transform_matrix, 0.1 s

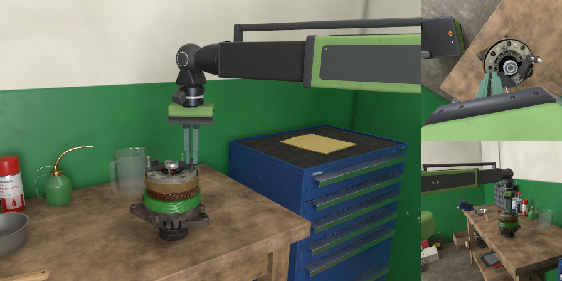R 705 -237 217, 0 0 -100, 99 15 0, 7. Camera 471 565 493, 21 -94 -26, -97 -22 1
matrix: -0.151 0.989 0.001 0.705 0.989 0.151 0.003 -0.237 0.003 0.002 -1.000 0.217; gripper: 0.007

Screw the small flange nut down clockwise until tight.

matrix: 0.428 0.904 0.003 0.705 0.904 -0.428 0.002 -0.238 0.003 0.002 -1.000 0.217; gripper: 0.000
